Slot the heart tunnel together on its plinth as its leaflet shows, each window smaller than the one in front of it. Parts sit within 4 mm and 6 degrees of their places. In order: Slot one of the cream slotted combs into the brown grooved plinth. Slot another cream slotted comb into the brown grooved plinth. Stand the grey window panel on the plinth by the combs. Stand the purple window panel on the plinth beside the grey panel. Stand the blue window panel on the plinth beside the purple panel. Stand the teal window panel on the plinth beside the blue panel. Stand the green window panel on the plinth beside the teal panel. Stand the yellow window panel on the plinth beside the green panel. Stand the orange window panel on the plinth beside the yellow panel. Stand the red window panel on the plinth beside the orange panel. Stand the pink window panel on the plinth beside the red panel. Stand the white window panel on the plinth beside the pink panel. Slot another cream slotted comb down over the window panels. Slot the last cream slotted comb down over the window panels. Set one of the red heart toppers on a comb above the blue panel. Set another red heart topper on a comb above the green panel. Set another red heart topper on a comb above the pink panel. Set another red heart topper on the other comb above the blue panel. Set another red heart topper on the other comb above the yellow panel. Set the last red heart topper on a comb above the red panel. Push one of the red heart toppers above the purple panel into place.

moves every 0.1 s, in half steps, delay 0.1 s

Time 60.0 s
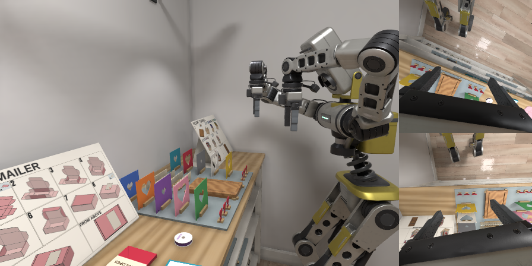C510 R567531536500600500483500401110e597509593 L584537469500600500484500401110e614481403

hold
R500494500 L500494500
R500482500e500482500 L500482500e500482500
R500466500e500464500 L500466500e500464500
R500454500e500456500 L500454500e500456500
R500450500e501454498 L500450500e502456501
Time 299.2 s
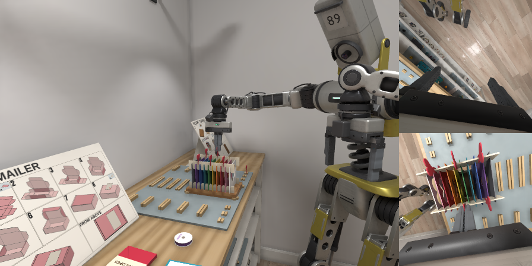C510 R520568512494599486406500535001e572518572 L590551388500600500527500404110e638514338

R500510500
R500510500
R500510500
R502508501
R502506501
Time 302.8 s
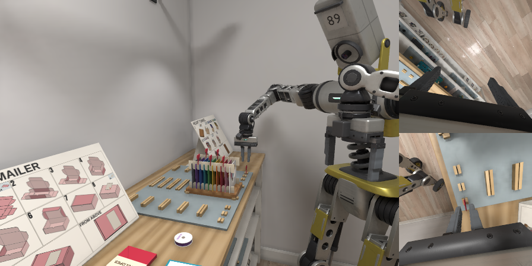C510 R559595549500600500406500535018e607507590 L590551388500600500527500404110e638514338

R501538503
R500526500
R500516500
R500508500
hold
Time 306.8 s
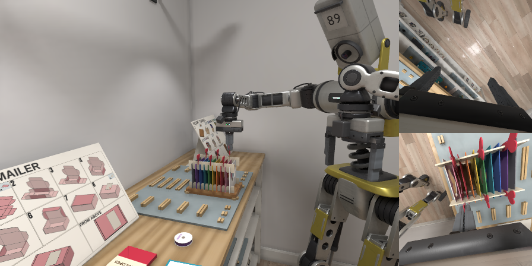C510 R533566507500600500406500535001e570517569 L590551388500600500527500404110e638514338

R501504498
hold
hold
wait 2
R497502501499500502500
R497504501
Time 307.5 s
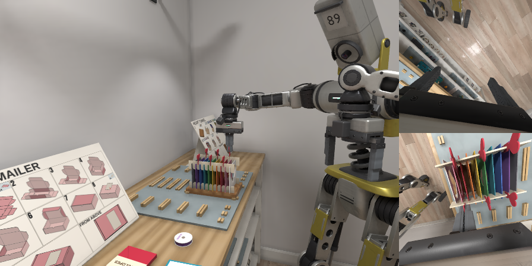C510 R533567507500600500406500535001e570518569 L590551388500600500527500404110e638514338

R498506499
R501508498
R501510498
R500510500
R500508500
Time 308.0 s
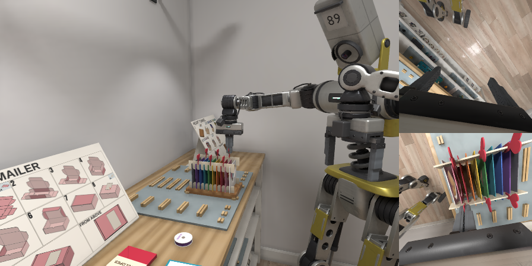C510 R532569507499600499406499535001e570518569 L590551388500600500527500404110e638514338

R502508501
R502508501
R500506500
R498504499
hold
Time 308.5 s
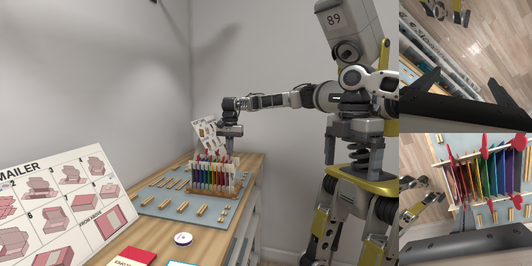C510 R532571507499600500406499535001e570519569 L590551388500600500527500404110e638514338

R500502500
hold
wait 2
R500500500500500500515
hold
hold
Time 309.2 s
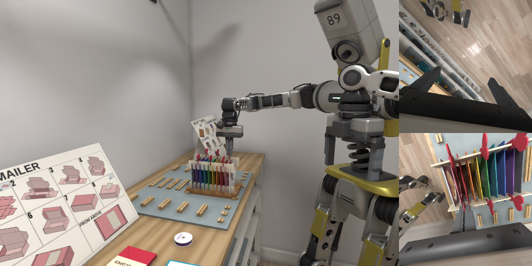C510 R532571507499600500406499535016e570519569 L590551388500600500527500404110e638514338

hold
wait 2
R500496500
R500492500
R500484500
R499476502
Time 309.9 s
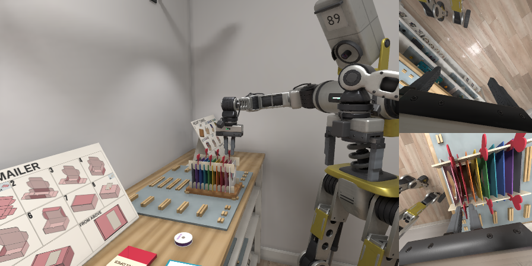C510 R532570507499600499406499535016e570519569 L590551388500600500527500404110e638514338

R495468502
R489464504
R477470507497500501500
R462486516495500502500
R451496521495500502500
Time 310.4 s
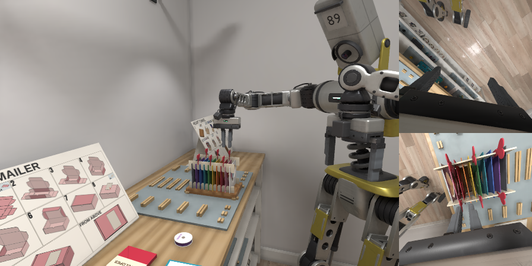C510 R527562509498600497406499535016e569516569 L590551388500600500527500404110e638514338

R446498526495500502500
R446498526495500502500
R447500524495500502500
R449504520494500504500
R451512519494500504500
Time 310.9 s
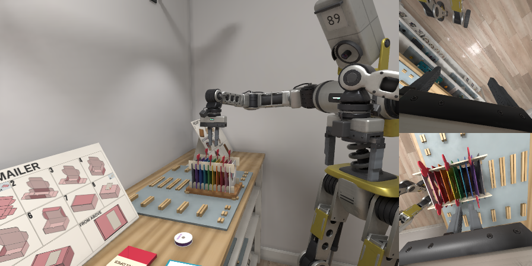C510 R514562515497600493406500535016e568516567 L590551388500600500527500404110e638514338

R464522516
R481532507497500501500
R496534500
R500526500
R500518500
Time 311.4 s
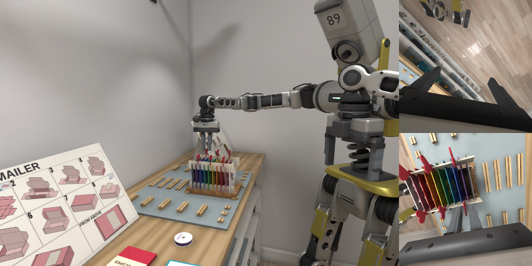C510 R507570518496599489406500535016e567519566 L590551388500600500527500404110e638514338

R500512500
hold
R502502501
hold
hold
hold
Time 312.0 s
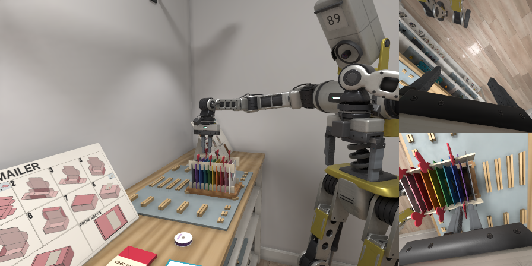C510 R507571518496599490406500535016e568520566 L590551388500600500527500404110e638514338

R500500500500500500484
hold
hold
hold
hold
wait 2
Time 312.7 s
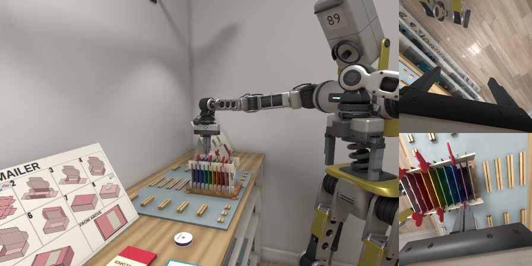C510 R507571518496599490406500535001e568520566 L590551388500600500527500404110e638514338

hold
R499500497503500499500
R499500497505500498500
R498500499507500499500
R498500499508500497500
R499500497508500497500
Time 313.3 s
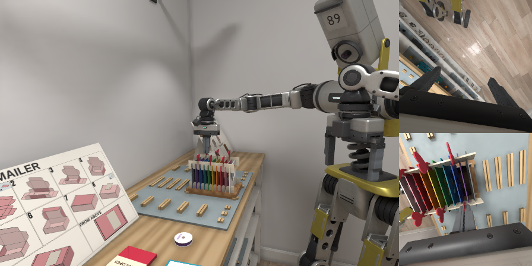C510 R507571517498600495406500535001e566520564 L590551388500600500527500404110e638514338

R499500497508500497500
R501500498506500496500
R501500498505500498500
hold
hold
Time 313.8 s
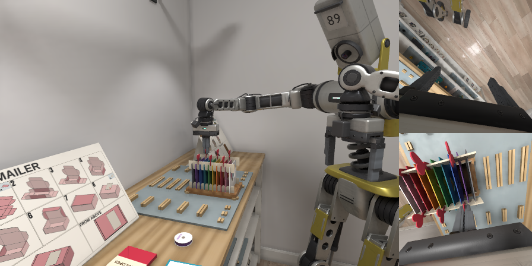C510 R507571517500600500406500535001e564519561 L590551388500600500527500404110e638514338

R500500500500500500517
hold
hold
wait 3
R500498500
R500492500
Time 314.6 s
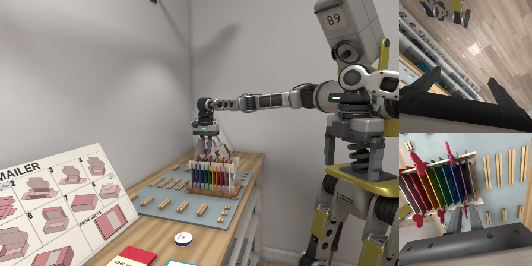C510 R507571517500600500406500535018e564519561 L590551388500600500527500404110e638514338

R500484500
R500470500
R500458500
R502452501
R500454500
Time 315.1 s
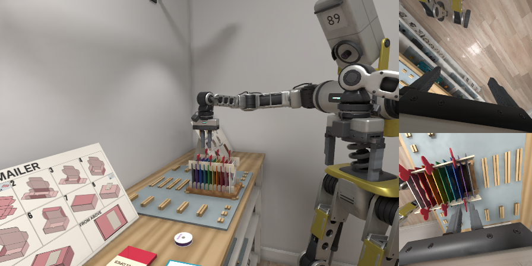C510 R507562517500600500406500535018e563516561 L590551388500600500527500404110e638514338

R500472500
hold
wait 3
R500502500
hold
hold
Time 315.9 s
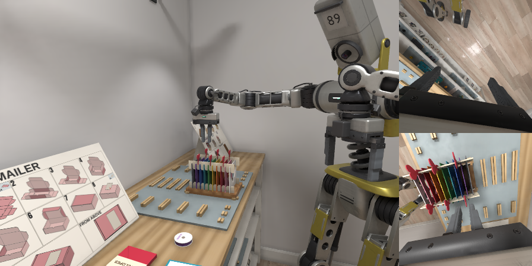C510 R507559517500600500406500535018e563515561 L590551388500600500527500404110e638514338

hold
R507492499500500500540
R515482496500500500540
R527472495500500500540
R539468492500500500540
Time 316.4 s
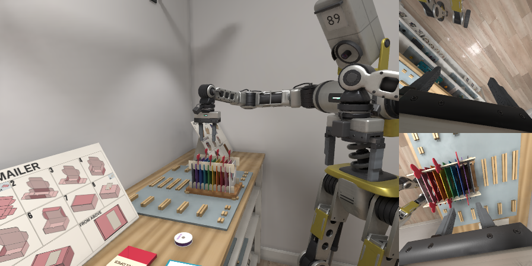C510 R511555516500600500406500535058e564514563 L590551388500600500527500404110e638514338

R557470486500500500540
R572476482498500499523
R578486479
R581496478
R583498478
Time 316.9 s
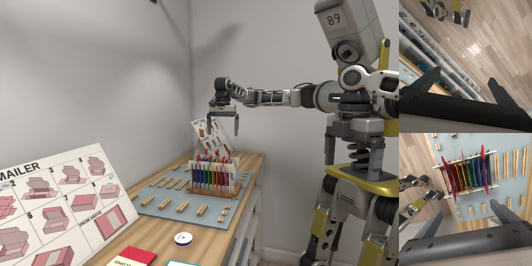C510 R530550512499600500406499535110e570513569 L590551388500600500527500404110e638514338

R584496481
R584494481
R581496478
R569498479
R557498482
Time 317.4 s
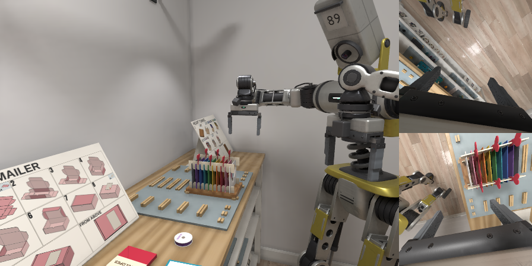C510 R550549507499600500406499535110e573513572 L590551388500600500527500404110e638514338

R543498487
R531500490
R519500493
R512498497
hold
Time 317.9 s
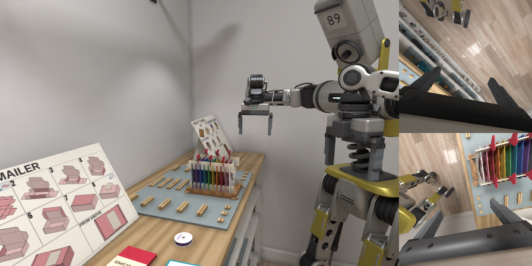C510 R560548504500600500406500535110e573512572 L590551388500600500527500404110e638514338

hold
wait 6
R501500498
hold
hold
hold
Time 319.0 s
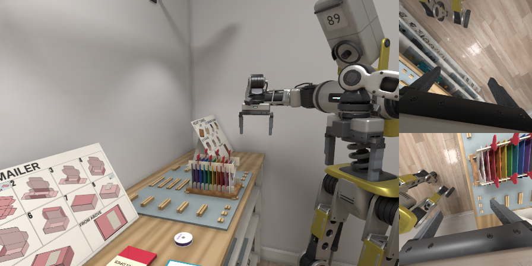C510 R560548504500600500406500535110e573512572 L590551388500600500527500404110e638514338

hold
hold
hold
hold
hold
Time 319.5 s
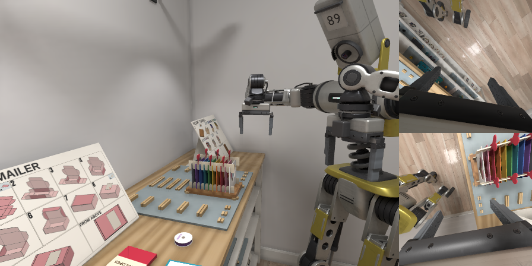C510 R560548504500600500406500535110e573512572 L590551388500600500527500404110e638514338

done
